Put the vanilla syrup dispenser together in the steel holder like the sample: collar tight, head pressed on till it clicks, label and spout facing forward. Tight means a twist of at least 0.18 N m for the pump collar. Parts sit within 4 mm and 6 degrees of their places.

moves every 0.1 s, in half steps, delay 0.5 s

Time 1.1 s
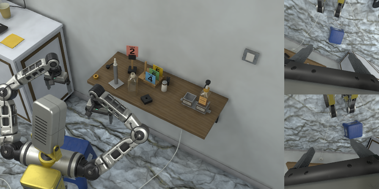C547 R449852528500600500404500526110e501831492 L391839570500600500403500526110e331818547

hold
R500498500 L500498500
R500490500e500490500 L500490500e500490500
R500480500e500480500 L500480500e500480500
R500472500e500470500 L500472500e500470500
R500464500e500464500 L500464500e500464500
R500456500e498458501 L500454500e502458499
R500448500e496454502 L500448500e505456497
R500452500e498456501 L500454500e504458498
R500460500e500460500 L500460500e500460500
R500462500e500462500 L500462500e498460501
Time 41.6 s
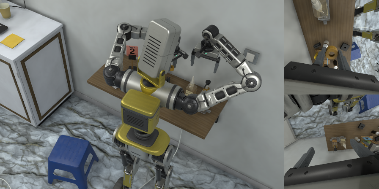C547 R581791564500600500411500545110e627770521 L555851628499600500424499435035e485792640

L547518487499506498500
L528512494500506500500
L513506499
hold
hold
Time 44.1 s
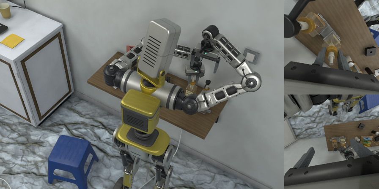C547 R581791564500600500411500545110e627771521 L583871619500600500401500514035e512806628

L503506501500608500500
L502506499502608499500e500504500
L500506500500608500500
L500506500500608500500
L500506500500608500500e498504501
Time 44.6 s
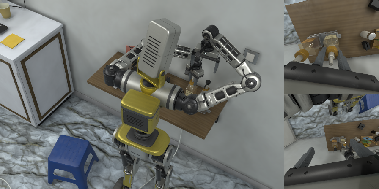C547 R581791564500600500411500545110e627771521 L583871619500600500461500592034e512808628

L500506500500608500500
L500506500500608500500
L500506500500608500500e502502499
L502506499500608500500
L502506499500608500500
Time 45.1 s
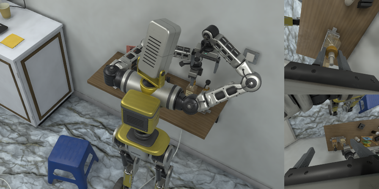C547 R581791564500600500411500545110e627770521 L583871619500600500550500587034e512809629

L502506499499608498500
L500506500499608498500e499504503
L500506500499608498500
L502506499500608500500
L501506497500608500500e500502500
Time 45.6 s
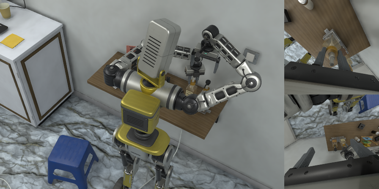C547 R581791564500600500411500545110e627770521 L583871619500600500600500493034e512810628

L500506500499602498515
L500506500500566500509
L500502500500526500500
hold
L500500500
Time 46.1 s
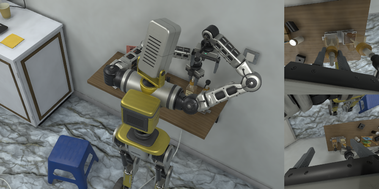C547 R581791564500600500411500545110e627770521 L584871619500600500555500416034e512811629

hold
hold
hold
hold
L500500500500454500500
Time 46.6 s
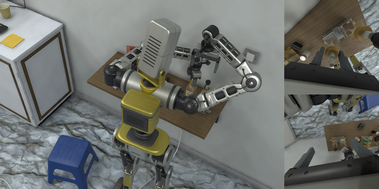C547 R581791564500600500411500545110e627770521 L584872619500600500517500401043e512811629

L500500500500408500500e501496502
L500500500500392500500
L500498500500390500500
L500500500500390500500e501496502
L500500500500390500500
L500500500500390500500e502494499
L500500500500390500500
L500500500500390500500
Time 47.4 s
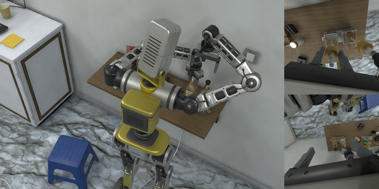C547 R581791564500600500411500545110e627770521 L584872619500600500574500432043e512811629

Re500502500 L499500498498392501500e502496499
L500500500498392501500
L500500500500390500500
Re500502500 L500500500500390500500e500494500
L500500500500390500500
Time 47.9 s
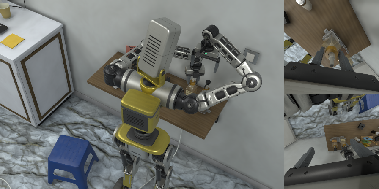C547 R581791564500600500411500545110e627770521 L584872619501600500595499531043e512811629

L500498500500390500500
L500500500500390500500e504496498
L500500500500390500500
L500500500500392500500e504494498
L500500500498392501500
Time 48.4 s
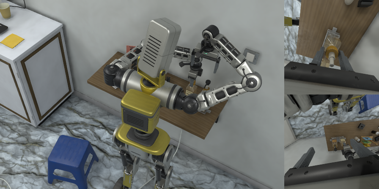C547 R581791564500600500411500545110e627770521 L584872619501600500522500598043e512809629

L500500500498390501500e497492499
L500500500500390500500
L500498500500390500500
L500498500500390500500e502494499
L498500501500390500500
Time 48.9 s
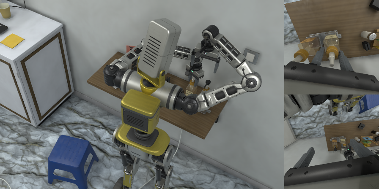C547 R581791564500600500411500545110e627770521 L584872619500600500427500568043e513808628

L500500500500390500500e499488498
L500502500500398500460
L500500500500440500460
L500500500500484500464
hold
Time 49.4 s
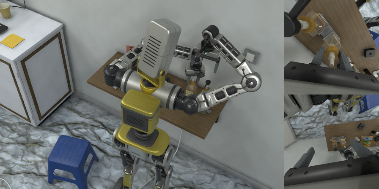C547 R581791564500600500411500545110e627770521 L584872619500600500405500470043e513806628

hold
hold
hold
L500500500500546500500
L500500500500592500500
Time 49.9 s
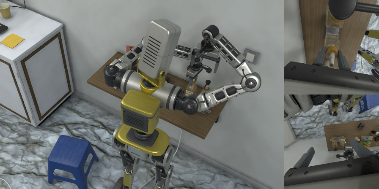C547 R581791564500600500411500545110e627771521 L584872619500600500437500423035e513805628

L500500500500608500500e498502501
L500500500500610500500
L500500500500610500500
L501502502499610498500
L501502502499610498500e501502502
L502502499502610499500
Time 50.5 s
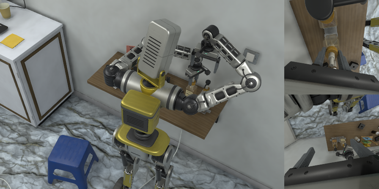C547 R581791564500600500411500545110e627771521 L584872619500600500409500458035e513806628

L502502499502610499500
L500502500500610500500
L501502502500608500500e500504500
L500502500500608500500
L500502500500610500500
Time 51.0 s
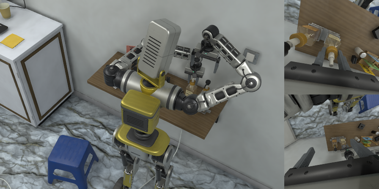C547 R581791564500600500411500545110e627770521 L583872619500600499413500549035e512808628

L500502500500610500500e500502500
L503502501500610500500
L503502501500610500500
L500502500499610498500e496498502
L500502500499610498500
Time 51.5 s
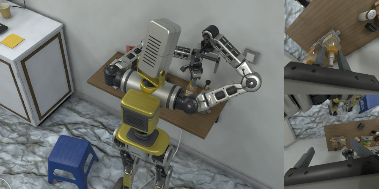C547 R581791564500600500411500545110e627770521 L583872619500600500509500600035e512810629

L502502499501610497500
L502502499501610497500
L502502499499610498500e501504502
L502502499499610498500
L502502499499610498500
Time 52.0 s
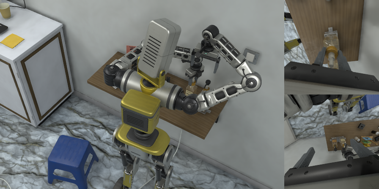C547 R581791564500600500411500545110e627770521 L583872619500600500586500551035e512810629

L502502499499610498500e499500503
L502502499499610498500
L502502499499602498514
L502502499499564498509
L500502500499526498500
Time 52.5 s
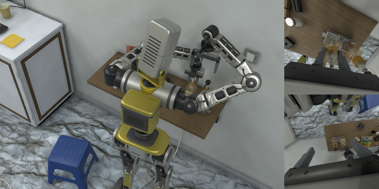C547 R581791564500600500411500545110e627770521 L583872619500600500582500442035e512812629

hold
L500500500500500500500
L500500500
hold
hold
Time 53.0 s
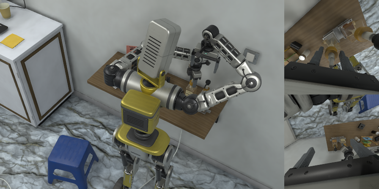C547 R581791564500600500411500545110e627771521 L584873619500600500514500401044e512812629

hold
L500500500500454500500e503490501
L500500500500406500500
L500500500500392500500
L500500500500392500500
L500500500500390500500e503498501
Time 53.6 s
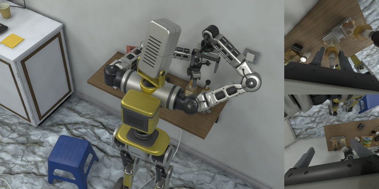C547 R581791564500600500411500545110e627771521 L583873619500600500513500401044e512812629

L500500500500390500500
L500500500500390500500e503496501
L500500500498390501500
L500500500500390500500e503496501
L500500500500390500500
